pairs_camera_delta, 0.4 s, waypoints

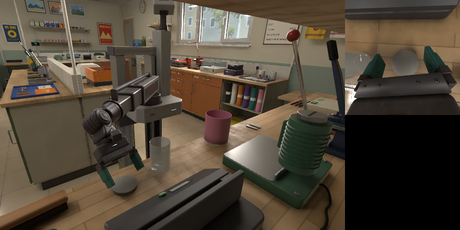R -140 174 540, 53 83 -17, -65 27 -72, 94. Camera 414, 2 -93 -36

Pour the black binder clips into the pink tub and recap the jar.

position x=-1 y=+12 z=+4 rotation rx=+3.9 ry=-1.5 rz=+4.1
